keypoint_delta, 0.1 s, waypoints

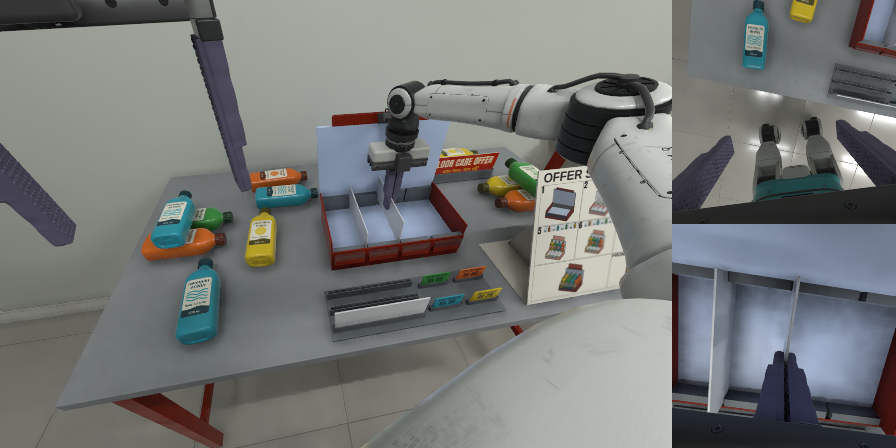R 140 434 544, 0 100 0, 98 0 17, 2. L -151 136 179, 0 100 0, 87 0 50, 128. Base. Head -30 43. Camera 549, 0 68 73, 100 0 0

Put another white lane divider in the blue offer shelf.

R499514500504500501495500499 L500500500 E496499
